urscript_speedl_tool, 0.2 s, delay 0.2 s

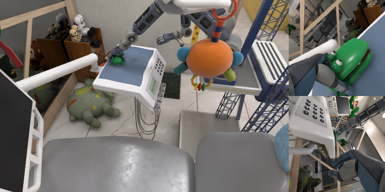R 122 753 1266, -71 68 16, -64 -53 -55, 15, tips 12 26 104, 17 53 105, 3 54 106, -11 54 102. L -174 714 995, 0 100 0, 100 0 -7, 77, tips 12 6 104, 18 -85 105, 3 -81 105, -10 -80 102. Camera 1752, 0 73 68, 100 0 0

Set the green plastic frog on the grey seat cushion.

speedl(in_tool([0.000, 0.000, 0.000, 0.00, 0.00, 0.00]), a=5) # right
rq_move(207) # right
set_thumb([0.000, 0.000, 0.000]) # right
set_index([0.000, 0.000, 0.000]) # right
set_middle([0.000, 0.000, 0.000]) # right
set_ring([0.000, 0.000, 0.000]) # right
speedl(in_tool([0.003, -0.001, -0.059, 0.00, 0.00, 0.00]), a=5) # left
rq_move(70) # left
set_thumb([-0.001, -0.018, -0.005]) # left
set_index([0.000, 0.014, -0.004]) # left
set_middle([0.000, 0.012, -0.005]) # left
set_ring([0.000, 0.013, 0.000]) # left
